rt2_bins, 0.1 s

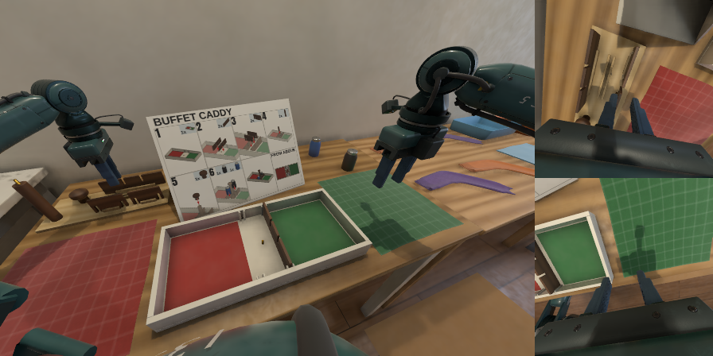R 476 -187 173, 0 0 -100, 50 -87 0, 45. L 413 507 118, -1 -1 -100, -80 -60 1, 24. Base. Camera 114 17 417, 78 16 -61, 20 -98 0

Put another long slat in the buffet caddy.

0 128 128 128 128 128 128 150 140 137 124 128 127 123 200 128 128 128
